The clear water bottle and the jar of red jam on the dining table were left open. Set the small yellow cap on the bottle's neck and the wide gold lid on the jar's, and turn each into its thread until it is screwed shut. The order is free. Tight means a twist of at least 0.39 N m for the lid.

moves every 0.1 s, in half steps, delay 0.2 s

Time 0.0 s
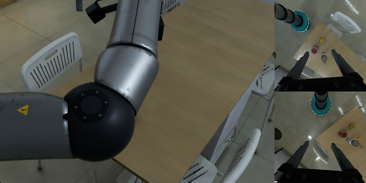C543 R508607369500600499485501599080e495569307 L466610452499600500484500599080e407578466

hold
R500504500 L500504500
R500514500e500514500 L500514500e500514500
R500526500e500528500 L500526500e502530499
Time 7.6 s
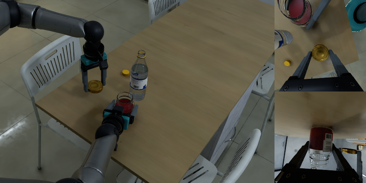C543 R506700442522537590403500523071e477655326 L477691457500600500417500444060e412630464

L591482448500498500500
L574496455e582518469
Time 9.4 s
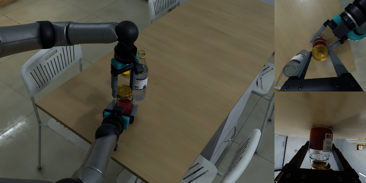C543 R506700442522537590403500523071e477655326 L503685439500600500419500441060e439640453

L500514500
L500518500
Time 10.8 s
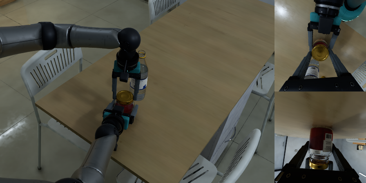C543 R506700442522537590403500523071e477655326 L503688437500600500400500509060e439640453

L498510501500608500500
L498510501500608500500
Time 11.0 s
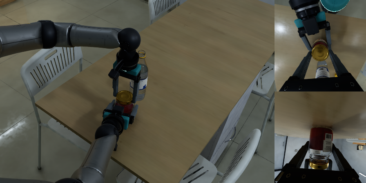C543 R506700442522537590403500523071e477655326 L503688437500600500412500547060e439639453

L498510501502608499500e496486508
L498510501502608499500
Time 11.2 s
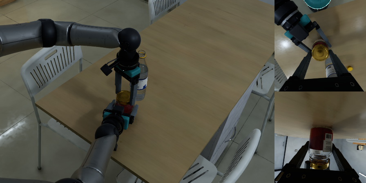C543 R506700442522537590403500523071e477655326 L504688437500600500437500578060e439638454

L498510501500608500500
L498510501500608500500
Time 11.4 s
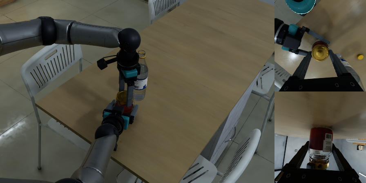C543 R506700442522537590403500523071e477655326 L504689437500600500481500598060e439635455

L498510501502608499500
L498510501502608499500
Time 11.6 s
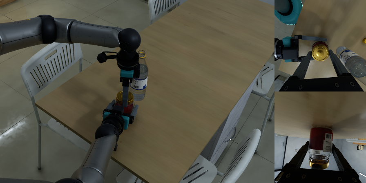C543 R506700442522537590403500523071e477655326 L504689437500600500511500599060e439635455

L498510501500608500500
L500510503502608499500
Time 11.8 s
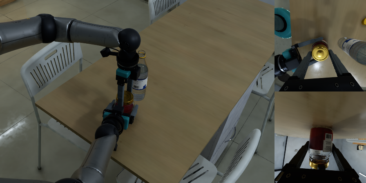C543 R506700442522537590403500523071e477655326 L504689437500600500557500582060e439634455

L500510503502608499500
L500510503502608499500
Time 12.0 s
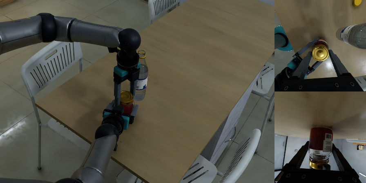C543 R506700442522537590403500523071e477655326 L504689437499600500578501562060e439634455

L500510503502610499500
L500510503502608499500
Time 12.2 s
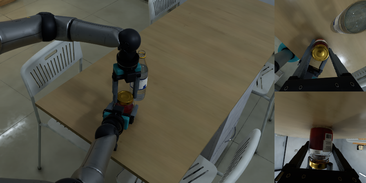C543 R506700442522537590403500523071e477655326 L503689437499600500596501527060e439633455

L500510503500606497500
L500510503500596497500
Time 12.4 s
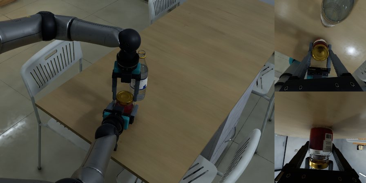C543 R506700442522537590403500523071e477655326 L503689437499600500599501488060e439632455

L500510503500580497500e496490505
L500510503502564499500
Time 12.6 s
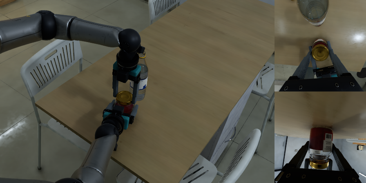C543 R506700442522537590403501523071e477655326 L503689437499600500588501452060e439632456

L500510503500552497500
L500510503500540497500
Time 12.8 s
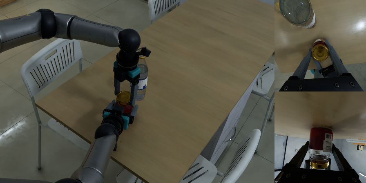C543 R506700442522537590403500524071e477655326 L503689437499600500572501431060e439631456

L501510502500532500500
L501510502500520500500
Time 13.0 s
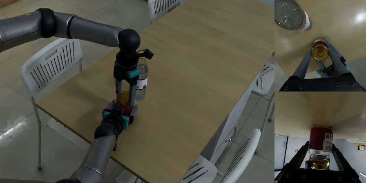C543 R506700442523537590403500524071e476656326 L503689437500600500559500419060e439630456

hold
hold
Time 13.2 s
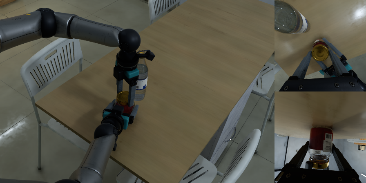C543 R507700442524537590403500526071e476656326 L504689437500600500556500417060e439630456

R496500501500492500514 L498510501500510500520
hold
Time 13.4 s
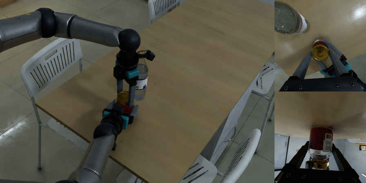C543 R507700442525537589404500526071e475657326 L504689437500600500555500417060e439630456

hold
hold
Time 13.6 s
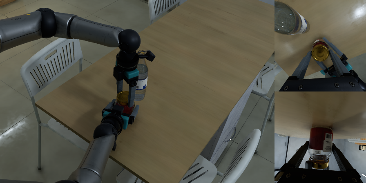C543 R507700442524537590403500525079e475657326 L503690437499600500554501416067e439630456

R498500497 L498494501
R498498491 L500466507500498500500
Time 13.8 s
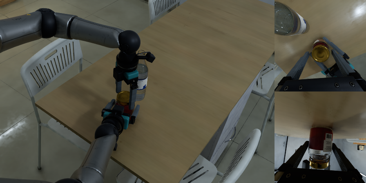C543 R506700442522537590403500524080e477655326 L503690437500600500552500415080e439631456

R496496485 L501432514500494497500
R496494481 L501408529502488496500
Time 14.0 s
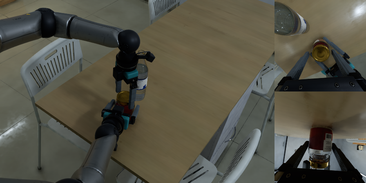C543 R506700441522537590403500523080e477655326 L503689438500600500552500414080e439630456

R493494478 L502398546502482496500
R494494475 L503396560504478495500
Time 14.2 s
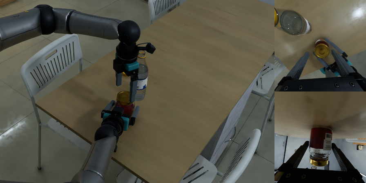C543 R506699440522537590403500523080e477655324 L503681440501600501554500416080e438628457

R495492476e499512468 L502404570505476496500
R493490478 L502414583506474495500
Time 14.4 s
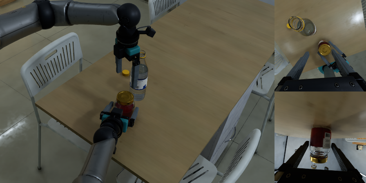C543 R505698437522538590403500523080e478656321 L504669445503600502561500420080e438624458

R493490478 L503428595507470492500
R495488476 L503452608507466492500
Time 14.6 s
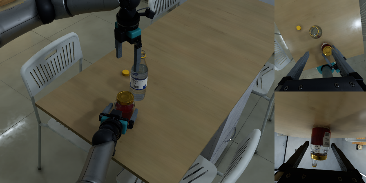C543 R504697434521538590403500523080e478657317 L504659453504600504568500426080e438620459

R493488478 L503480615508464494500
R495488479 L504520609511464494500
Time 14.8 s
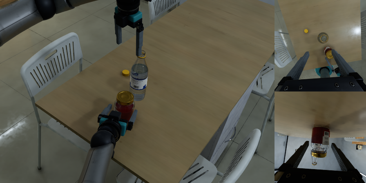C543 R504696432521537590403500523080e478658314 L504652464507600507576499435080e437617459

R496486478 L505554601511466494500
R496486478 L503584588512468496500
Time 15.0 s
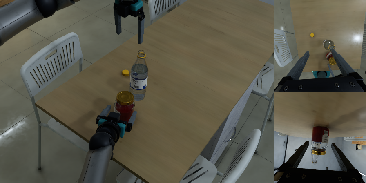C543 R503695429521538590403500523080e478658311 L504651477507599510584499446080e438615459

R496486481 L503600568510472497500
R496486481 L501612549510474497500
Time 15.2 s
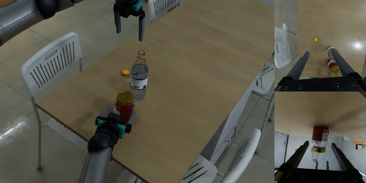C543 R503693426521538590403500523080e479658307 L505660489507598516591500459080e438617459

R495484479 L502616536508478497500e502536493
R495484479 L502622523508480497500e506538491
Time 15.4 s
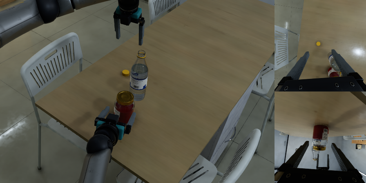C543 R502692425521537590403500523080e479658306 L505669494506598519594500466080e439619459

R496484481 L502618516506482498500
R498488487 L502592509504488499500
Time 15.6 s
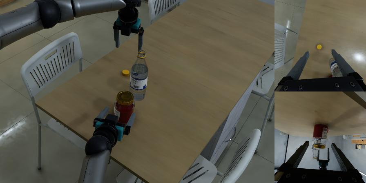C543 R501690422521538590403500523080e479657302 L505684498505597522597500476080e440625457

R498492491 L501560502503492498500
L500532500
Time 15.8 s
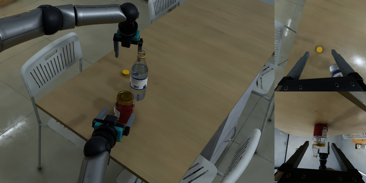C543 R501688420521538590403500523080e479657300 L505695499504597524598501481080e442629455

R499498498 L500516500502498499500
R500498500
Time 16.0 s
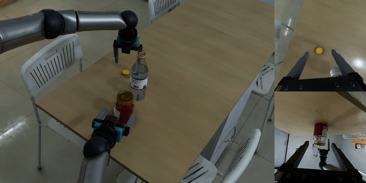C543 R501688420521538590403500523080e480657299 L505699499504597525599500483080e442630455

hold
hold
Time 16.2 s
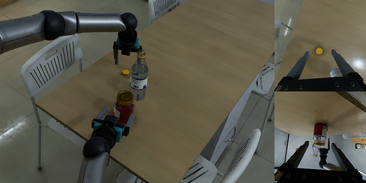C543 R501688420521537590403500523080e480657299 L505700499504597525599500483080e442631455

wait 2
L497514502500500500476
L494528505
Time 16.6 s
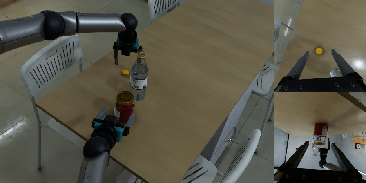C543 R501688420521537590403500523080e480657299 L505700499504597525599500483080e442631455

L494540502
L496544501
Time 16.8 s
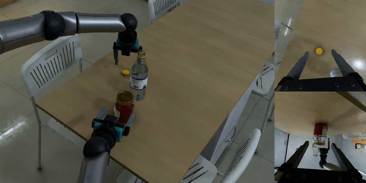C543 R501688420521537590403500523080e480657299 L504702499504597525599500483075e442632454

L498540501
L500530500
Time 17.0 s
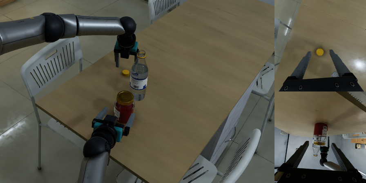C543 R501688420521537590403500523080e480657299 L503706499504597525599500483057e443634453

L500516500
hold
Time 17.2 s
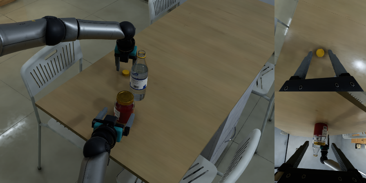C543 R501688420521537590403500523080e480657299 L503710499504597525599500483056e444636452

hold
hold
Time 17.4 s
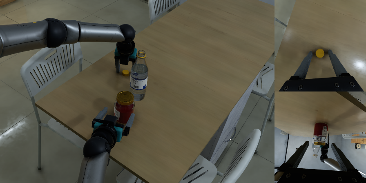C543 R501688420521537590403500523080e480657299 L503712499504597525599500483056e444636451

L500500500500500500460
L500500500500500500460
L500500500500500500460
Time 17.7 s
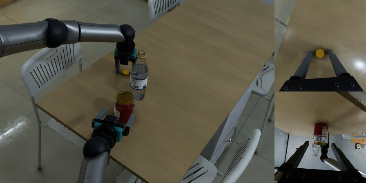C543 R501688420521537590403500523080e480657299 L503711499504597525599500483056e444636451

L500500500500500500460
L500500500500500500464
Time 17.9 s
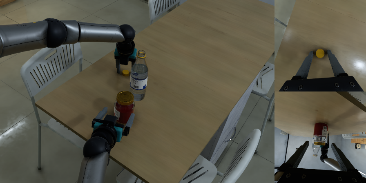C543 R501688420521537590403500523080e480657299 L503712499504597525599500483041e444636451

hold
L502482499
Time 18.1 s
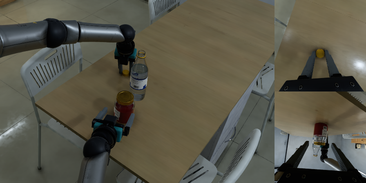C543 R501688420521537590403500523080e480657299 L503712499504597525599500483031e444636451

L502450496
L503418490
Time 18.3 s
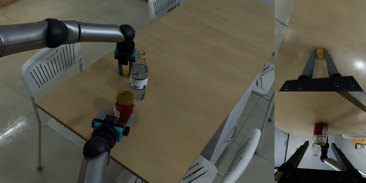C543 R501688420521537590403500523080e480657299 L503711499504597525599500483030e444635452

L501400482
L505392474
